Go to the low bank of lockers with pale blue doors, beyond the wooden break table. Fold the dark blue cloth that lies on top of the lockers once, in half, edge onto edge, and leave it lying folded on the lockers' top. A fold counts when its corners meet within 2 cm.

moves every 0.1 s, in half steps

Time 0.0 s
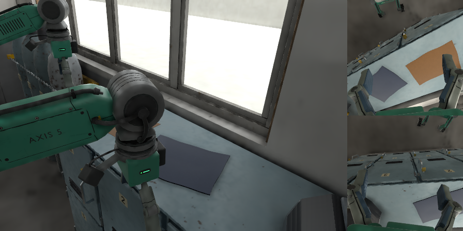C528 R486591329500600500452500588116e409558298 L413572439500600500452500588116e338556424

R496496501 L496498501
B503498502
B509494507
B519488514
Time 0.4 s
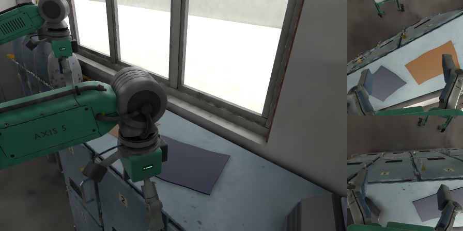C528 R488590332500600500451500587116e411558298 L414572441500600500451500587116e339556424

R503502497 B529481521
B537475528
R508504491 B544471534
B551468538
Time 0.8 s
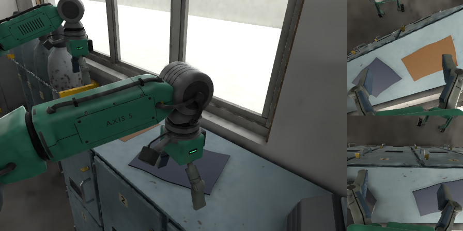C528 R508591345500600500444500583116e432558304 L425572447500600500444500583116e351556424

B556466541
B558465543
B559465543
B558465542
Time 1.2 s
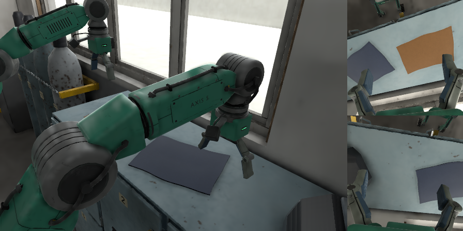C528 R535591367500600500434500575116e463558318 L440572458500600500434500575116e368556426

L493498499 B554467540
B549469537
B544473533
B536477527
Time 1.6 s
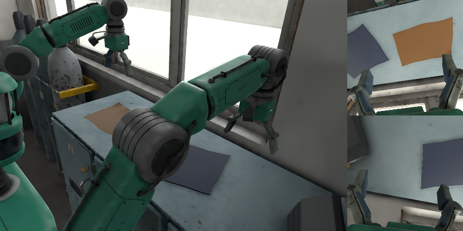C528 R555591388499600500426500568116e489558332 L451572469500600500427500568116e382556430

B527483521
B517489514
B508495506
hold
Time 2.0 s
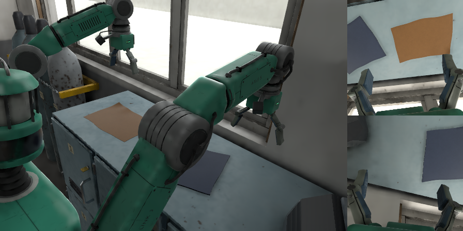C528 R560591396500600500424500565116e499557339 L453573473500600500424500565116e387556432

hold
hold
hold
hold
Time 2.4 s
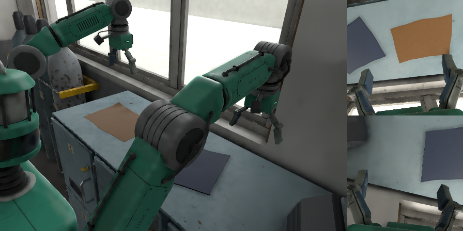C528 R559591396500600500424500565116e499558339 L453573473500600500424500565116e388556432

hold
hold
hold
hold
R489498497500490500460 L498498487500506500460
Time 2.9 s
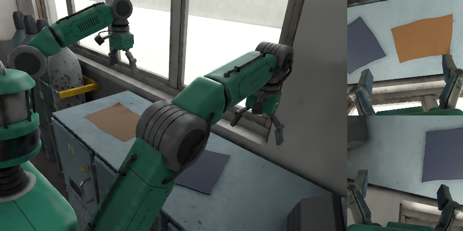C528 R560591396500600500424500565116e499558339 L453572473500600500424500565116e388556432

R479498496500480497460 L504500473503514500460
R470498493501472496460 L508500457503522500460
R463498492501466496500 L509500448503526500500
R459502491500462497500 L513506440503526500460
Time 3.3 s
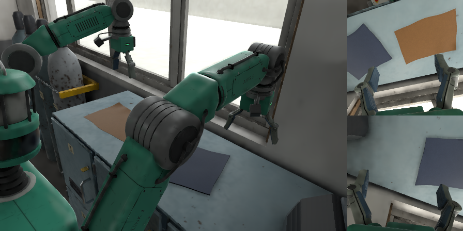C528 R555592395502600501413501550107e495553335 L455573465500600502434499575086e387553427

R453508491500460497460 L517512433503526500479
R452514489500462497481 L520516430503526500500
R452516489503462497500 L520520428503528500500
R455520492503462497500 L519528429503528500500
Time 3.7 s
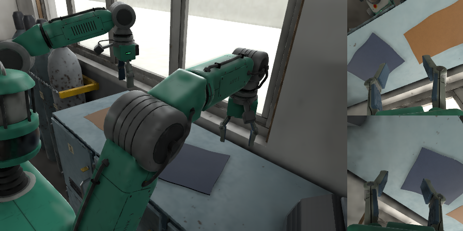C528 R546595393504600502403503523065e489548327 L460577451500600504450496587065e385550419

R457524492500462497500 L519534432503528500500
R459528494500462497500 L517538436501526501500
R462532494501462496500 L516542440501526501500
R465534494501462496500 L515548445501528499500
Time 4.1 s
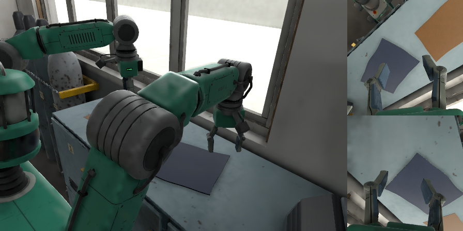C528 R538602391505600504400506496065e485545320 L464585437500600506468494595065e384548413

R467536493500464497500 L512554447501528499500e494498503
R472538495500464497500 L511558452503526500500e497502517
R475540498500462497500 L511562457503526500500e503504517
R477542498500462497500 L511564463503526500500e505508524
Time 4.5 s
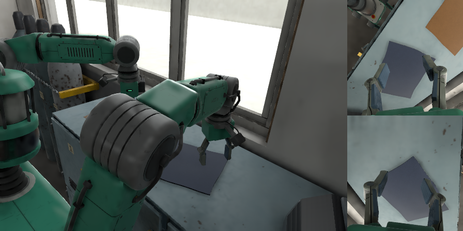C528 R532610390507600505405508469065e486545314 L468598427501600509487492599065e382548413

R479544496503462497500 L508566466503528500500e508510527
R482544496503462497500 L505568472501528499500
R484544496500462497500 L504570476500528500500
R489542497500462497500 L503568480503526500500
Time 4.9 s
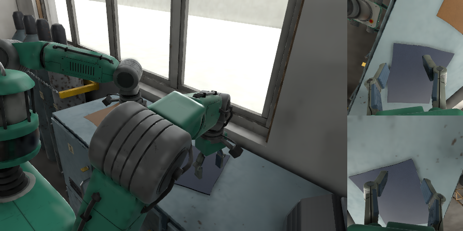C528 R529620390507599508418510444065e490546310 L470613420503599510508490599065e384549417

R490540499501462496500 L501566487503526500500
R493536499501462496500 L498558490503528500500
R493530499501462496500 L498550493503528500500
R494524500500462497500 L499542496503526500500
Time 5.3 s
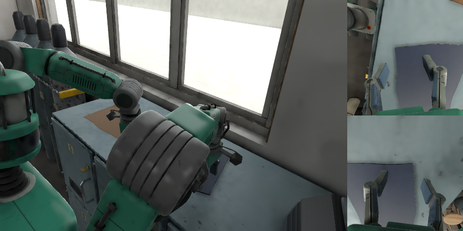C528 R528629389507599511437513423065e496548308 L471626418504599512527488595065e386551419

R494520500500464497500 L497536497503526500500
R497516500501470499500 L496526499503522500500
R497510500501478499500 L496518501500516500500
R496504499501488499500 L497508500500508500500
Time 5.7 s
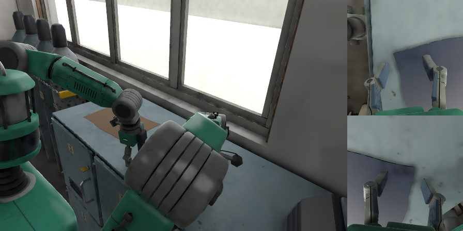C528 R528633390506599512456514411065e501550306 L471633418506599512542486590065e387552421

hold
hold
hold
hold
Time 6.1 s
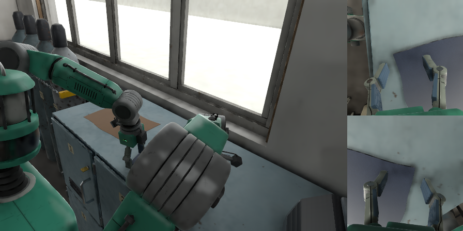C528 R528633390506599513457514411065e501551306 L471633418506599512543486589065e388552421

hold
R496494499 L494496500
R494492500
L494496500
hold
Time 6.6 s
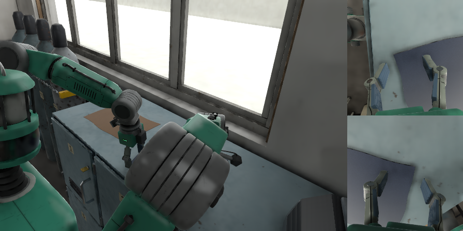C528 R527633390506599513457514411065e501550306 L470633418506599512543486589065e387552422

hold
hold
R500500500 L499500499
R501504501499500499500 L501502499
R501508501 L504504499
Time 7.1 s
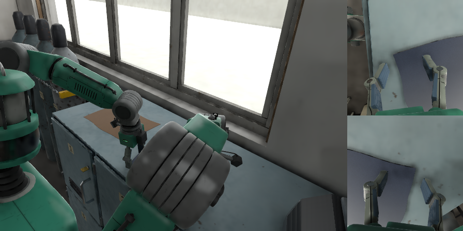C528 R528634390506599512457514411065e501551306 L471634418506599512543486589065e388552421

R501508501 L503506500
R500508500 L500508500
R497508500 L497510500
R497510500 L497510500
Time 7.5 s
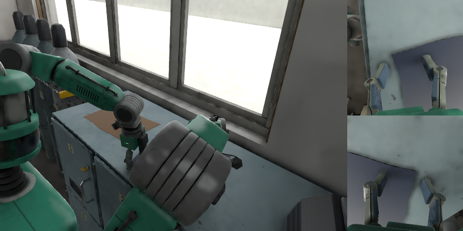C528 R528636390506599512457514411065e502551308 L472636418506599512543486589065e389553421

R497508500 L497510500
R497508500 L497508500
R497496500 L497496500
hold
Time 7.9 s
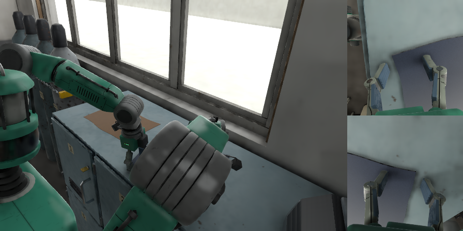C528 R529637390506599512457513411065e502551308 L472637418506599512543487589065e389553422

hold
hold
hold
hold
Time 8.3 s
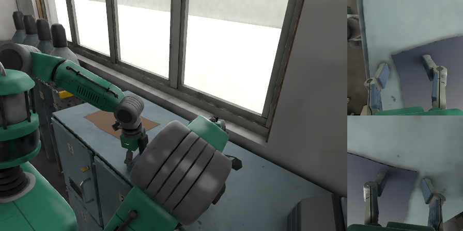C528 R529637390506599512457514411065e502551308 L472637418506599512543486589065e389553421

R502500510 L500500508
R506500517 L505502518
R507500521 L507500521500498500500
R507498521500498500497 L507498521501498499496
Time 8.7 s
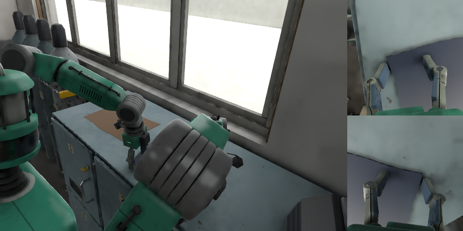C528 R530637393506599512457513411065e503552311 L473637421505599512542487590065e390554423

R506490520504500499500 L507490518504500496500
R504480515507500496487 L504480515507500496486
R502472510510500496500 L503474511510500496500
R500472508511500494477 L500474508510500496483
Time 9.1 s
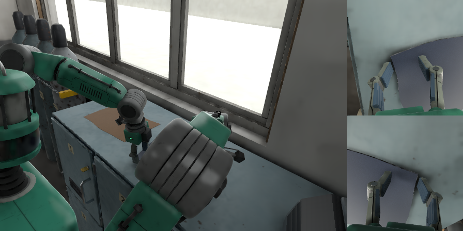C528 R532633396508598517458519411048e503552311 L475633424508598517542481589047e390553422

R502478507510500496500 L502478507510500496500
R500484506507500496479 L500482506507500496479
R497490503506500497500 L499490501506500497500
R494496497501500499477 L496496499501500499478
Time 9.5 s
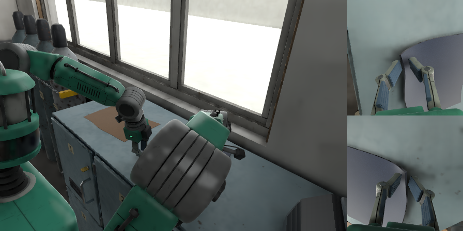C528 R532631397510597522458524412013e502551309 L475631425510597522542476588013e389552419

R494500494 L494500494
R494502494 L493502493500500500500
R493502493 L493504493
R494502492 L493504493
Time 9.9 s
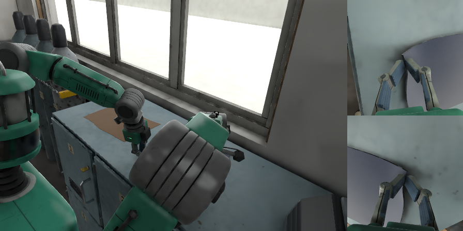C528 R531632396510597521458524412003e502551308 L475632424510597522542476588004e388551418

hold
hold
hold
R502480513 L502480513
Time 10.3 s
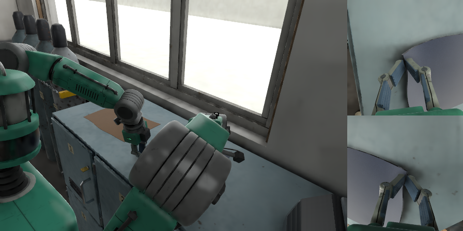C528 R531632396510597521458524412003e502551307 L474632424510597522542476588004e388551418

R509460525 L509462525
R515442542 L515444542
R521434553 L521434553
R525434563 L526432562
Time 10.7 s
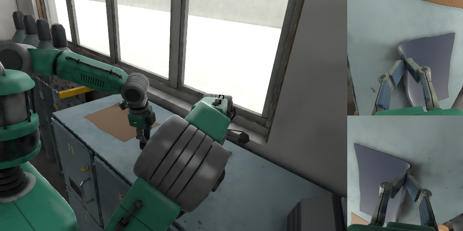C528 R536620405510597521458523412003e502552313 L479620433510597521542476588004e389552421

R528438566501500499500 L529440565
R525454558 L525456560
R519470546 L518472548
R509484525 L509484525
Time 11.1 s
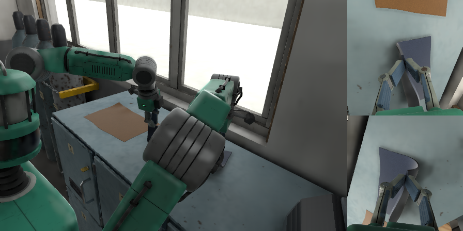C528 R541613417510597521458523412003e504555325 L484612445510597521542477588004e393556426

R500492508
hold
hold
hold
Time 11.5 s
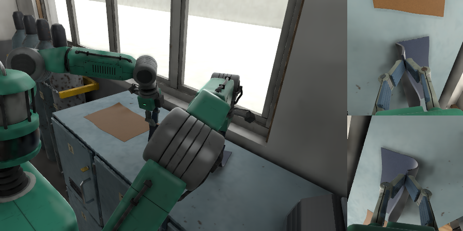C528 R541612417511597522459524412003e504555326 L484612445510597522542476588004e394557426

hold
hold
hold
hold
hold
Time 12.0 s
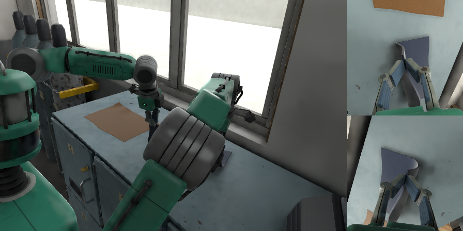C528 R541612417511597522458524412003e504555326 L484612445510597522542476588004e394557426

hold
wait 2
R507496515 L506498517
R519498535 L519500535
R528510552499500501500 L528510552497500500500
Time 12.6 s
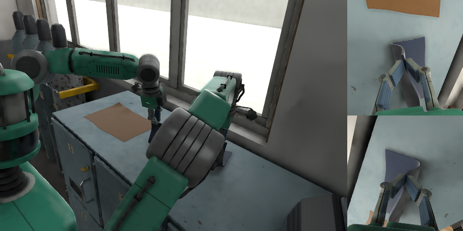C528 R544612421510597521458524412003e505557330 L487612449510597521542476588004e396559427

R531522557496500501500 L531524557
R529534553 L529536553497500500500
R525544546500500500500 L525544546499500501500e542552532
R520552539500500500500 L520550539499500501500
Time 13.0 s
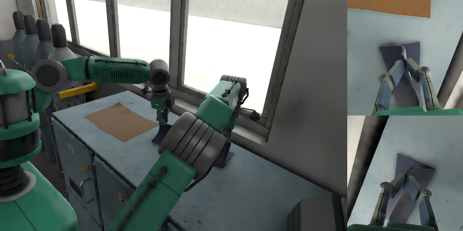C528 R551621432509598519458521412003e509566343 L494621460509598519542479588004e404567433

R519554535499500501500 L518554534
R515548531497500500500 L515548528497500500500
R510538524 L512540525
R507526518 L506530520
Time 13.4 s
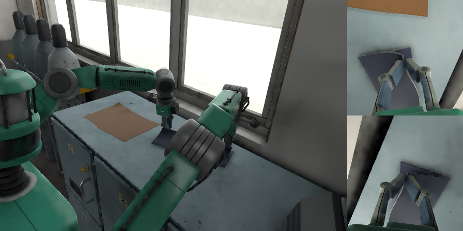C528 R554631439508598518458519411003e511575352 L498631467508598517542481589004e409575438

R504518513500500500500 L504520513500500500500
R502506507 L502508507
hold
hold
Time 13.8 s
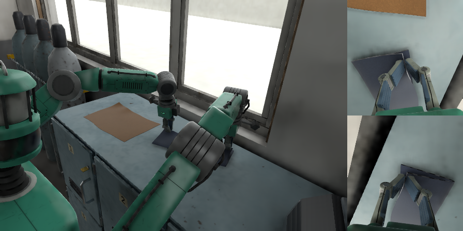C528 R555633440508598517458519411003e512578354 L498633468508598517542481589003e411578439

L496496499
hold
hold
R497498497500500500526 L496498499500500500526
hold
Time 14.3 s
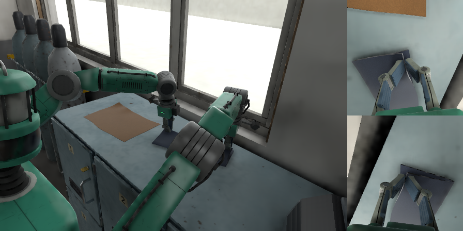C528 R555633440508598517458519411006e512577354 L498633468508598517542481589003e411577439

hold
hold
hold
hold
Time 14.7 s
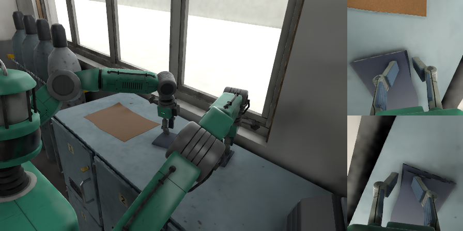C528 R555633440508598517458519411029e512577354 L498633468508598517542481589030e411577439

hold
hold
R496484499 L496486499
R496462499 L496464499
R491438492500500500520 L491438492500500500520
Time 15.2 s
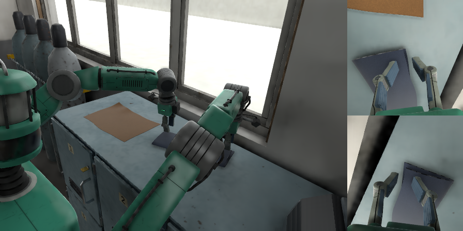C528 R555628440508598517458519411029e511577354 L498628468508598517542481589030e411577438

R484418476 L485418478
R477412458 L478412459
R469416443 L469418443
R463432428 L462434430
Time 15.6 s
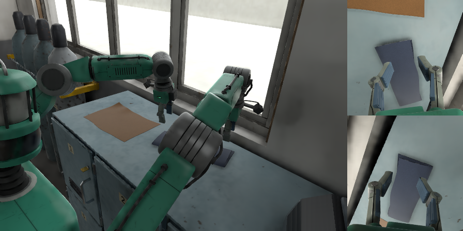C528 R551612431508598518458519411049e508568347 L494612458508598517542481589050e407570432

R459446421 L458446423e461454477
R456458416 L456458416
R456466413 L455468412
R461476420 L459478421
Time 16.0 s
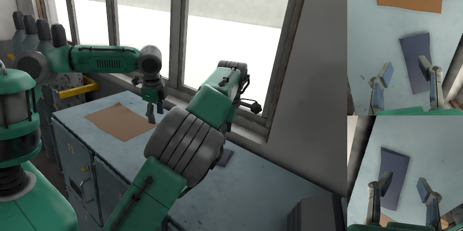C528 R542604413508598518458520411049e504556328 L486604441508598518542480589050e397559425

R468484435 L466484440
R478492462 L480492464
L490498487499498499500
R497498500 L496500499
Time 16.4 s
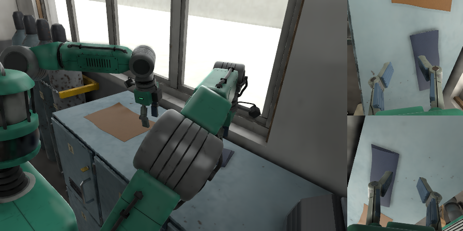C528 R539603406508598518458519411049e501552318 L482603434509598518541480589050e392554422

hold
hold
L496496499
hold
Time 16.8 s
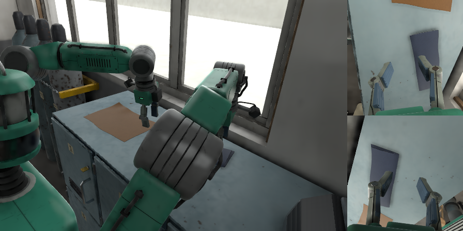C528 R539603406508598517458519411049e501552318 L482603434509598517541481589050e392554422

hold
hold
hold
hold
